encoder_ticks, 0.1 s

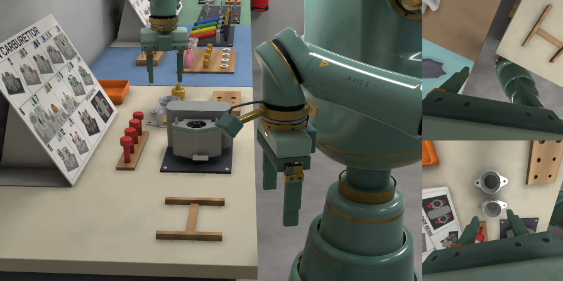R joints 107 62 -120 116 -117 83 -54, 410 -306 121, 1 0 -100, -99 11 -1, 60. L joints 27 68 -29 131 113 -122 88, 334 331 119, 0 0 -100, -5 -100 0, 98. Torso joints 375. Base. Camera 589 1008 529, -20 -89 -40, -98 22 -1
3271,2752,685,3364,714,2993,1429,60,2350,2825,1718,3533,3331,658,3046,98,375,0,0,2048

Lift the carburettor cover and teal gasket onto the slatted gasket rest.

3312,2777,673,3377,724,3023,1313,55,2468,2724,1602,3549,3373,547,3202,96,375,0,0,2048
